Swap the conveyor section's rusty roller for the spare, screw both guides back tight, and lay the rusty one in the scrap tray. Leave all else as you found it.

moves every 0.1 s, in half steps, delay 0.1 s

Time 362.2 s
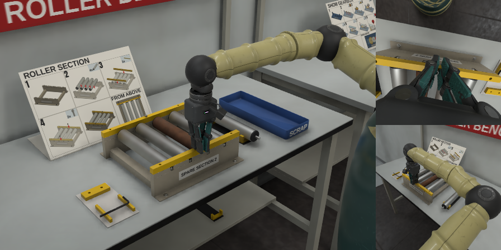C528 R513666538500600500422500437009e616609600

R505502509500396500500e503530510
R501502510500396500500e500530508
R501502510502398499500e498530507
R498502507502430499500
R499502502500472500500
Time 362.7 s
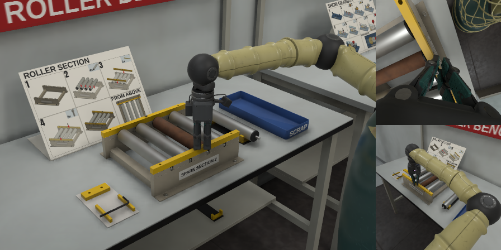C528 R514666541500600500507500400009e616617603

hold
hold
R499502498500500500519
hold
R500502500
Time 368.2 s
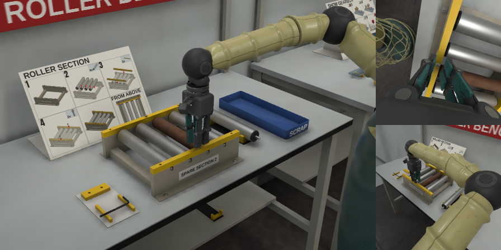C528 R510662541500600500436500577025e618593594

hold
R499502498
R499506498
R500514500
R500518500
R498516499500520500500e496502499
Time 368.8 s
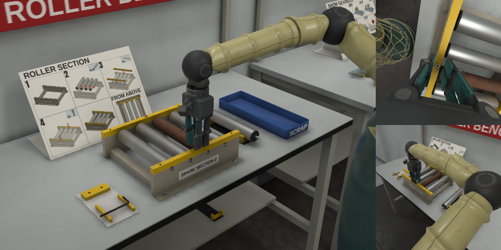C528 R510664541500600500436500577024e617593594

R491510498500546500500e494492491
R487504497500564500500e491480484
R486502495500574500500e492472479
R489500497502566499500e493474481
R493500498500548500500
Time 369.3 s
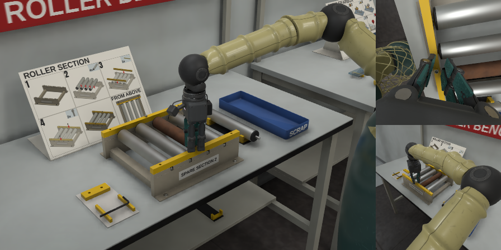C528 R508666540500600500481500598024e615590592

R496500501500526500500
hold
hold
hold
R500500500501500502476
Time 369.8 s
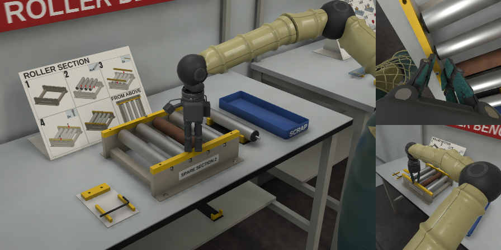C528 R507666540500600500498500600024e615587590

hold
R500500500500500500500
hold
R501500496500482500500
R502500491500440500500e497526513
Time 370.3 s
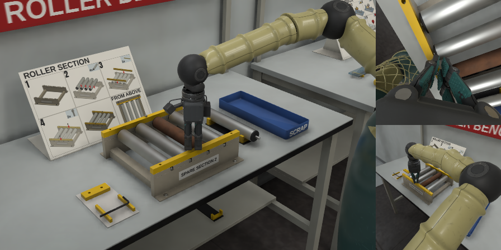C528 R507666541500600500496500600009e615587590

R505500488500404500500e495542520
R507500488499390498500e497546521
R508500490498388499500e497546521
R511500493498388501500e500546523
R511500495500390500500e504542522
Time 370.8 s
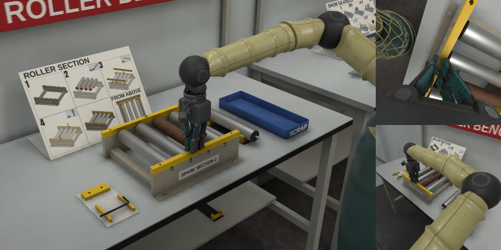C528 R509666538500600500420500560009e614596594

R512500499500392500500e503538518
R511500501499392498500e502536516
R511498503499394498500e504532515
R511498503500394500500e504534515
R510498506500394500500e504534514
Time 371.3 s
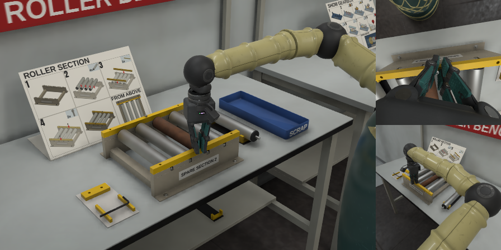C528 R512666538500600500406500465009e615606599

R510498506500394500500e503530512
R508498508502396499500e503530512
R506500509502398499500e503532512
R505500511500398500500e502524508
R503500512499398498500e502524508
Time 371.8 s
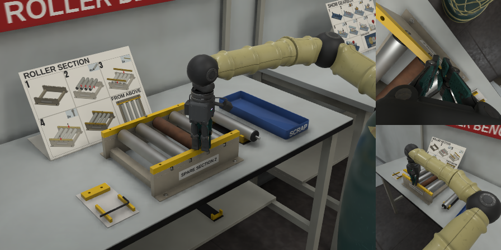C528 R514666540500600500476500403009e616615602

R503500510502426499500e499518504
R502500506502466499500
hold
hold
R501500502500500500519
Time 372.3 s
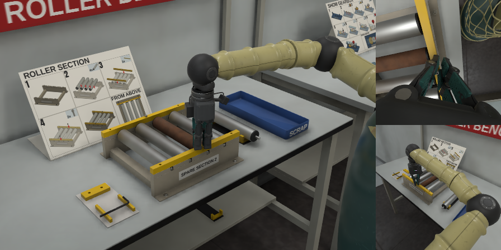C528 R514666541500600500520500402009e616619603

hold
hold
R499500498
R499500498500506500500
R499500498500524500500
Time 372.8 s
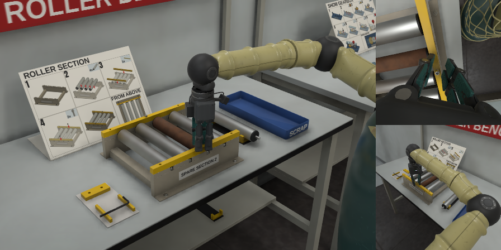C528 R514666542500600500520500402028e617618604

R498500499500546500500e499490496
R498500499500572500500e499488496
R496500499500592500500
R496500499500600500500e500474494
R495500497500600500500e500478494
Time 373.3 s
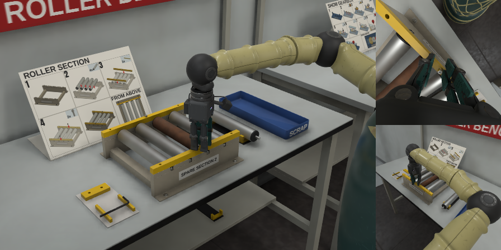C528 R513666541500600500460500408028e617614602

R496500499500600500500e502474493
R496500499500602500500e502472491
R496500499500602500500
R496500499500600500500e501468489
R496500499500600500500e499472490
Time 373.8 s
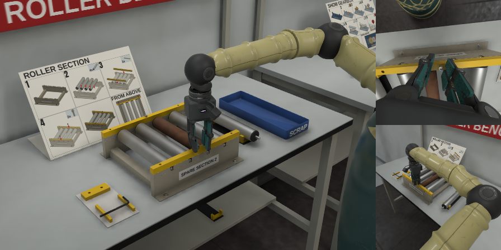C528 R512666541500600500402500479028e617607600

R496500499500600500500e501470489
R496500499500602500500e501466487
R498500499500596500500
R498500499500578500500e501472487
R498500501500554500500
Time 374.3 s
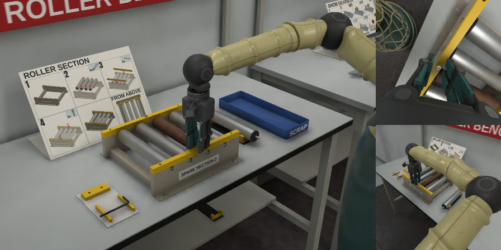C528 R511666541500600500423500564028e617598597

R498500501500528500500
hold
R500500500
R500504500
R500508500
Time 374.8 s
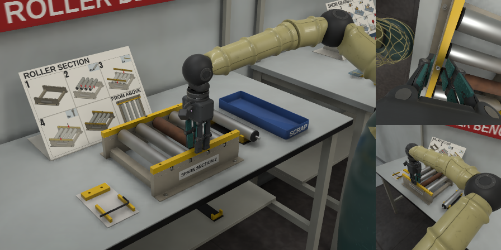C528 R510666541500600500436500577028e617595595

R500510500
R500510500
R500506500
hold
hold
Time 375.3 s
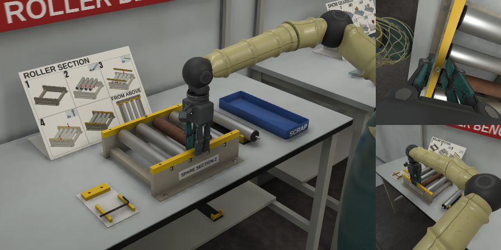C528 R510668541500600500436500577028e617596595

R500502500500500500472
hold
hold
hold
hold
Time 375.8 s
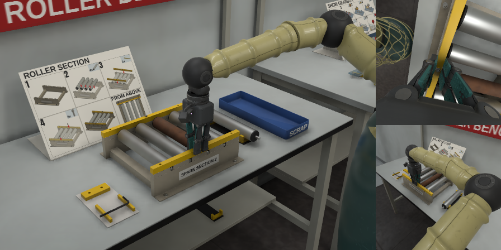C528 R510668541500600500436500577016e617596595

R500498500e501508504
R500494500
R500488500
R500484500
R500480500
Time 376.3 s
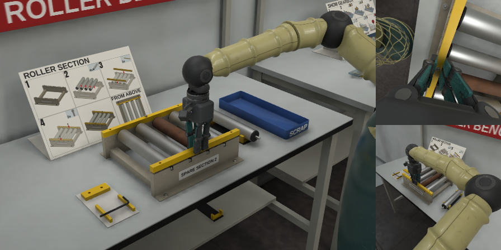C528 R510667541500600500436500577016e617596596

R500472500
R500466500
R501466502
R500492500
hold
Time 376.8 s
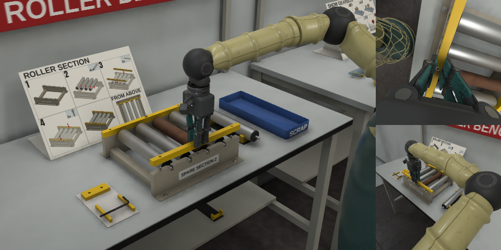C528 R511662541500600500436500577016e618593595

hold
hold
hold
R501500498
R511498489e503504505
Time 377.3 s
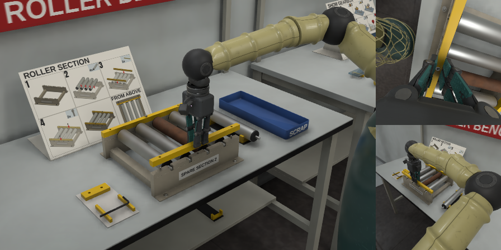C528 R510662541500600500436500577016e618593595

R522498475
R533498460
R540500450e510486499
R538518455e505500503
R527540470e500512506
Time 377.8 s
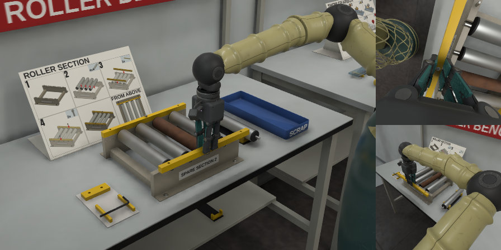C528 R518662532499600500436499577016e620591595

R512566484e492526508
R505580495e486536508
R501582498e486538508
R500568500e488534507
R500550500
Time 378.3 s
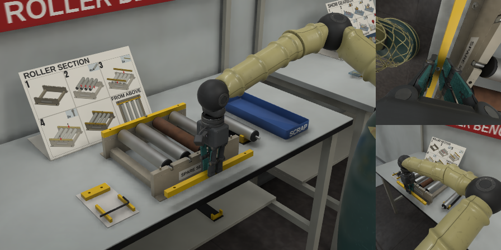C528 R521681529500600500436500577016e617598597

R500530500
R500518500
R500512500
R500506500
hold
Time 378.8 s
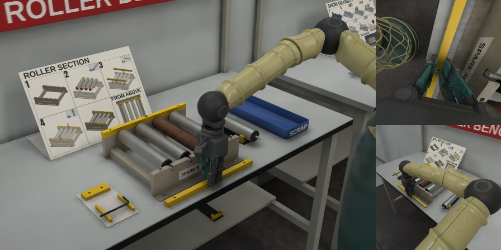C528 R521688529500600500436500577016e615602597

hold
R500502500500500500514
R500502500500500500508
R500502500
hold
R500488500
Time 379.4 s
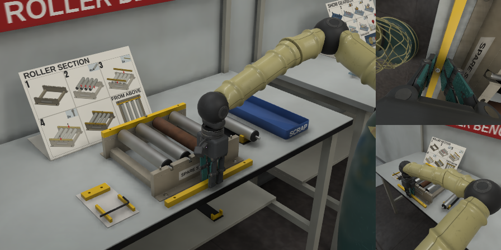C528 R521689529500600500436500577024e615602597

R500470500e506490500
R499446498e512480499
R499424498e515466494
R498410501500502500500e516458491
R499406502500504500500e518456491
